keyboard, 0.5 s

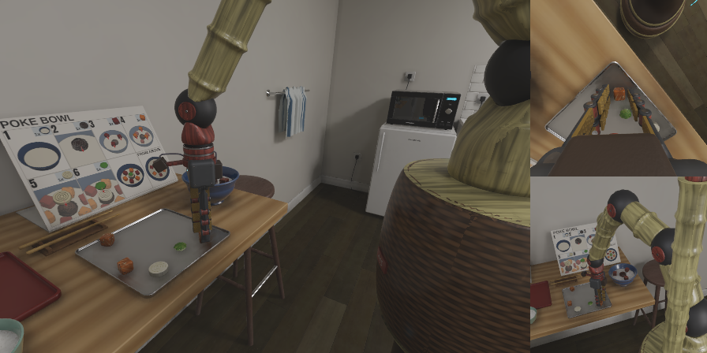R -138 345 556, 0 100 -1, 34 0 -94, 37. Base. Camera 1242, 1 35 94, 100 -2 0

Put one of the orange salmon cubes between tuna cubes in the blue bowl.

> x19
